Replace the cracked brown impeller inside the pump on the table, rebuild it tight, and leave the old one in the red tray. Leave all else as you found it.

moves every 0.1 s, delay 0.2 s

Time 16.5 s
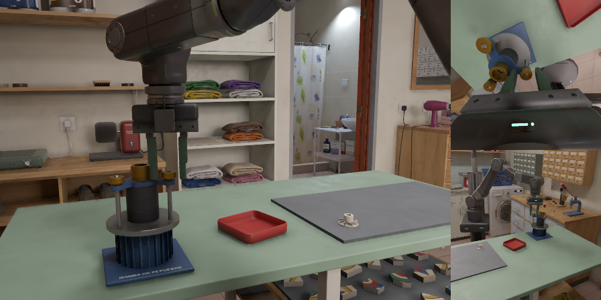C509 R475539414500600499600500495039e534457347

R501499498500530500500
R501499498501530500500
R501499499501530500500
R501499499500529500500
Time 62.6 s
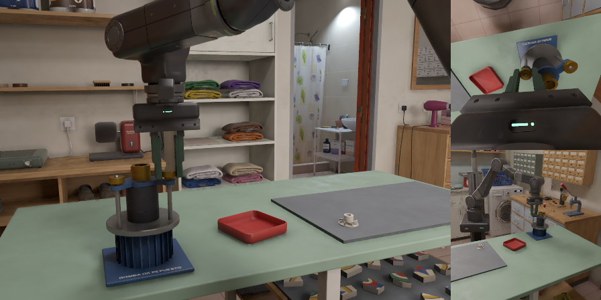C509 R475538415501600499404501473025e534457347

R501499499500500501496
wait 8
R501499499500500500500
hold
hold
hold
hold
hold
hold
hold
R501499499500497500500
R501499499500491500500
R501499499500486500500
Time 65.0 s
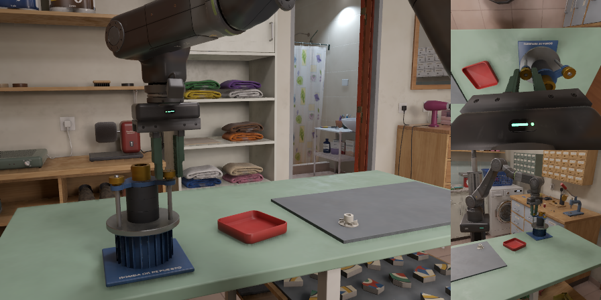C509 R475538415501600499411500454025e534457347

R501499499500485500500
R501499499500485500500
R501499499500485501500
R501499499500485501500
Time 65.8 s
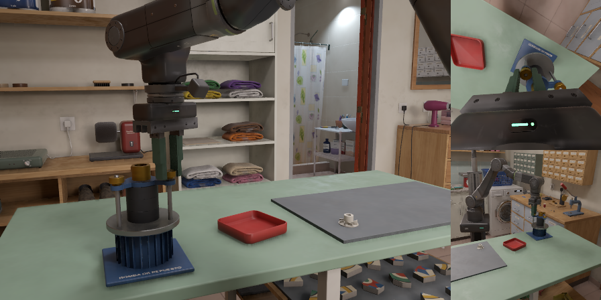C509 R475538415501600499442500419025e534457347

R501499499500485501500
R501499499500485501500
R501499499500485500500
R501499499500488500500
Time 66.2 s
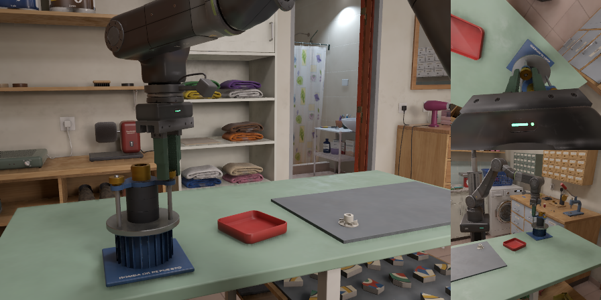C509 R475538415501600499459499409025e534457347

hold
hold
R501499499500498500500
R501499499500486500500
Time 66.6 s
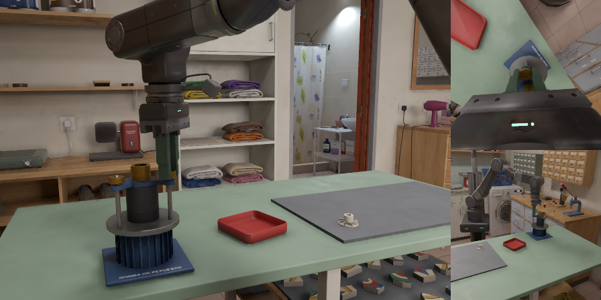C509 R475538415501600499475499403025e534457347

R501499499500472501500
R501499499500465501500
R501499499499464500500
R501499499499464500500
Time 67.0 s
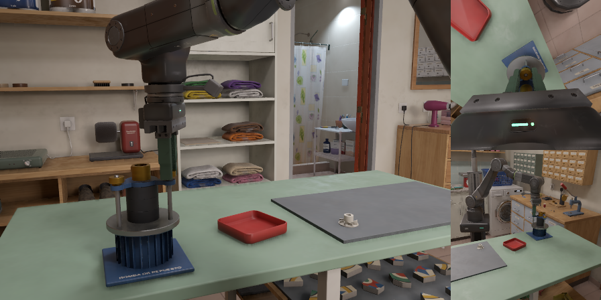C509 R475538414500600499504499400025e534456347

R501499499500464501500
R501499499500464501500
R501499499500464501500
R501499499500464501500
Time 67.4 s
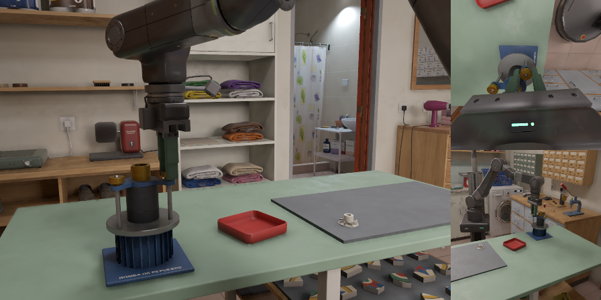C509 R475538414501600499556499417025e534457347

R501499499500464500500
R501499499500464500500
R501499499500464501500
R501499499500464501500
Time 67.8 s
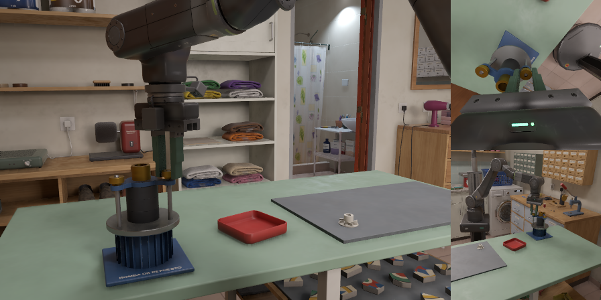C509 R475538414501600499589499454025e534457347

R501499499500464501500
R501499499500466501500
R501499499499478500500
hold
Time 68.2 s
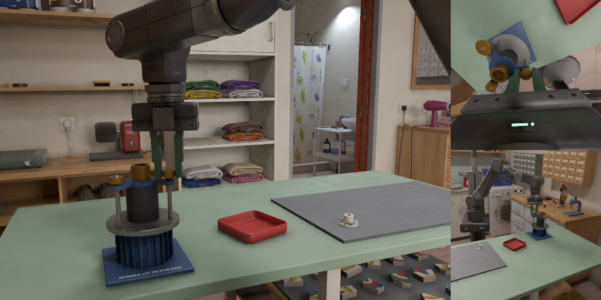C509 R475538414501600499600499508025e534457347

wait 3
R501498499
hold
hold
R501497499
hold
R501499499
hold
hold
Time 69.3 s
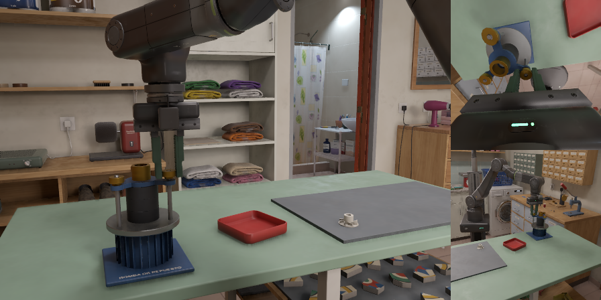C509 R475538414501600498596499527025e534457348

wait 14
R501499499500500500515
hold
hold
hold
hold
hold
hold
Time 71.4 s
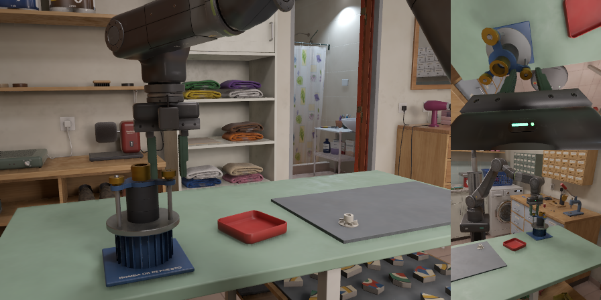C509 R475538414501600498596499527040e533457348

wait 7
R501499499500506500500
R501499499500518500500
R501499499501527500500
R501499499501530500500
R501499499500530500500
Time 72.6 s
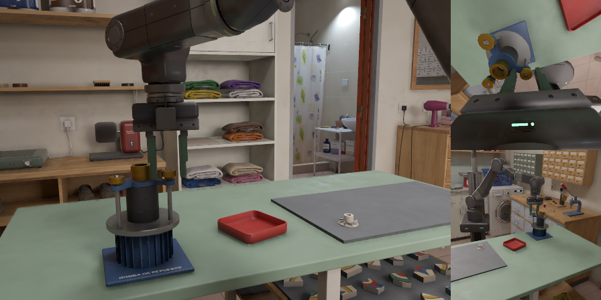C509 R475538414501600498600499503040e534457348

R501499499500530500500
R501499499500530499500
R501498499500529499500
R501499499500529500500
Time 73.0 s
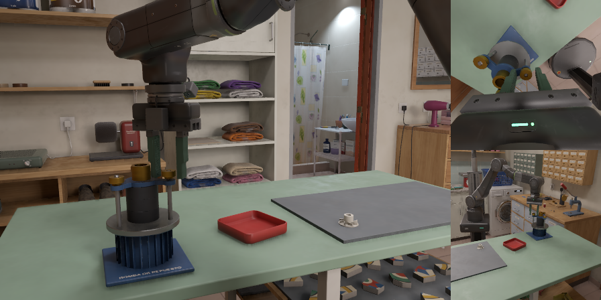C509 R475538414501600498590498457040e534457348

R501499499501530500500
R501499499501530500500
R501499499500530500500
R501499499500530500500
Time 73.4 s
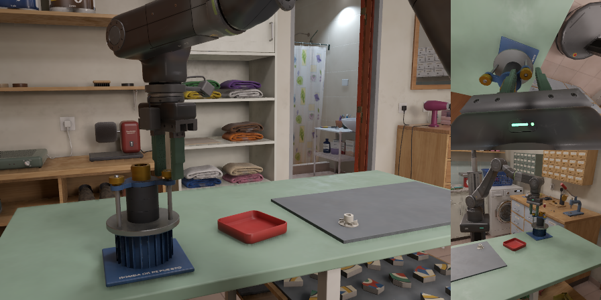C509 R475538414500600499566499425040e534457348

R501499499500530499500
R501499499500529499500
R500499499500529500500
R501499499500530500500
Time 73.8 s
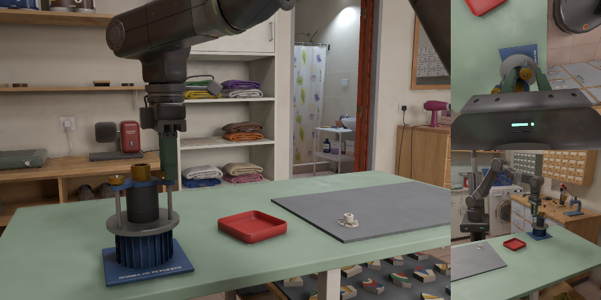C509 R475538414501600498525498403040e534457347

R501499499500530500500
R501499499500530500500
R501499499501530500500
R501499499501530499500
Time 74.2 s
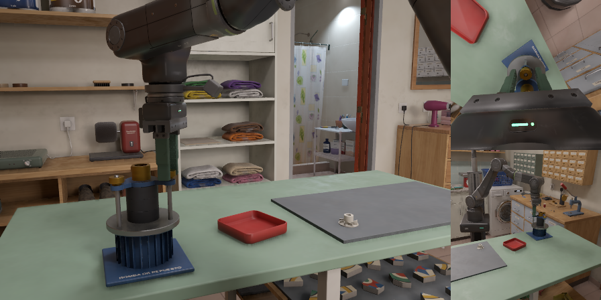C509 R474538414500600498474498404040e534457347

R501499499500530499500
R501499499500529500500
R502499499500529500500
R502499499500530500500
